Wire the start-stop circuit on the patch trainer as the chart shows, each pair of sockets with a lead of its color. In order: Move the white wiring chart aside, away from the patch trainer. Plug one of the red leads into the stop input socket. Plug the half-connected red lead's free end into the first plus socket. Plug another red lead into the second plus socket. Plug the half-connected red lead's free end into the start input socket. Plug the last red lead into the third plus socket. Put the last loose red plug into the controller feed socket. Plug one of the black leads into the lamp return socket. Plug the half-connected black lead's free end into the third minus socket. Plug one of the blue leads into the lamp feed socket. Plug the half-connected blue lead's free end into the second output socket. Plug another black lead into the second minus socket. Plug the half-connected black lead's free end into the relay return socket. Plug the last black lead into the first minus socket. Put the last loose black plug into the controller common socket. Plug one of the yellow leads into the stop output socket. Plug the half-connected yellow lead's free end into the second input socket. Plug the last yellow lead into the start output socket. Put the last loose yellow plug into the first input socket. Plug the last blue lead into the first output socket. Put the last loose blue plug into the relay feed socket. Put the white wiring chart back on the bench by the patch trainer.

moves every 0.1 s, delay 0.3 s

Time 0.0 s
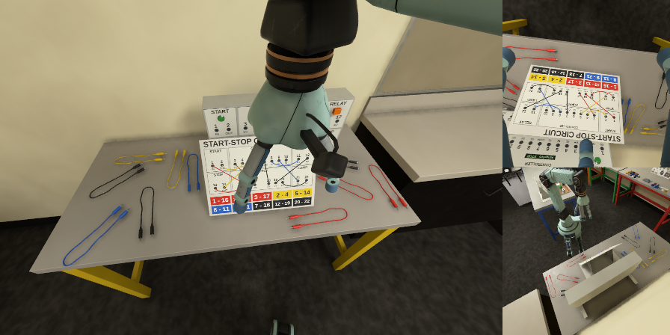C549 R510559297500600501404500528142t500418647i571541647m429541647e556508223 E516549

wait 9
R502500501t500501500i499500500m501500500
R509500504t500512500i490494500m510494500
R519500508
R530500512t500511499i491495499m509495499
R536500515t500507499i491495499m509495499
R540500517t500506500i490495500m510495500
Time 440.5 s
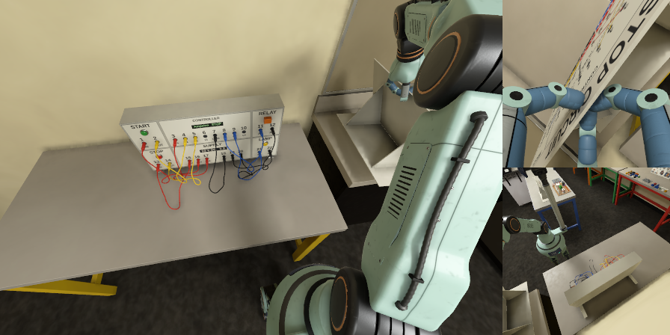C554 R628594387549587504413549494000t500490632i506505632m495505632e569529305 E491554

R487500464499528500500
R488499469499528500500
R487499472499529500500
R486500474499528500500
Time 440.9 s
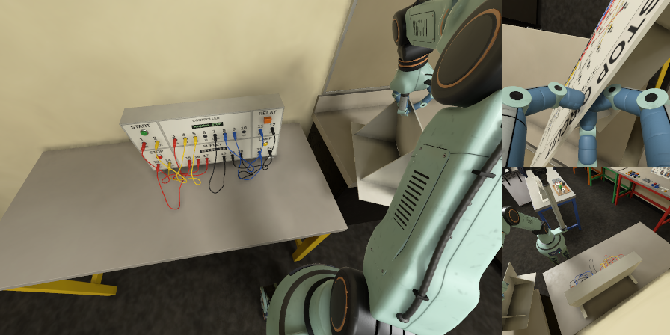C554 R622594368547587486417549525000t500490632i506505632m495505632e565522296 E491554

R485500476499528500500
R484499478499528500500
R481499480499527500500
R478500480499527500500
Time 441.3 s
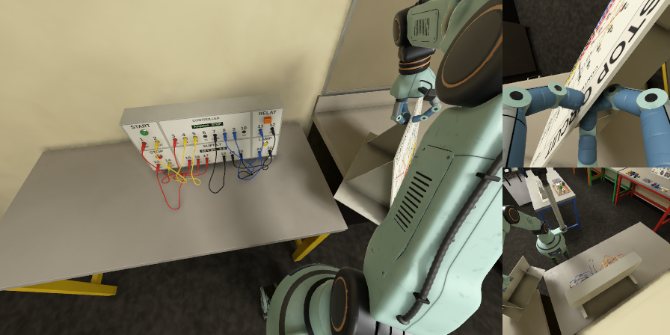C554 R616595355538587469434549557000t500490632i506505632m495505632e564521294 E491554

R472500479499527500500
R465499478499527501500
R459499479499522501500
R455501481499516500500
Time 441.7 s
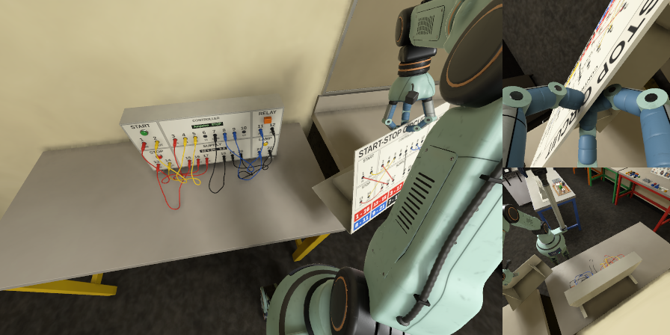C554 R607595345523587457461549578000t500490632i506505632m495505632e564520293 E491554

R454504484499510500500
R452507486499506501500m519487479
R453511488
R454514490
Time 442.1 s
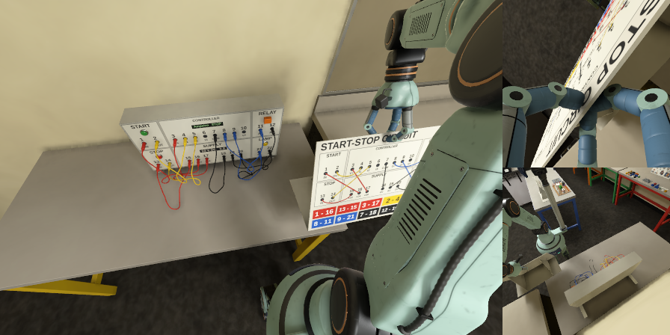C554 R589595336509587452485549586000t500490632i506505632m495505632e560516288 E491554

R453517491
R455518492
R455518493
R454518493
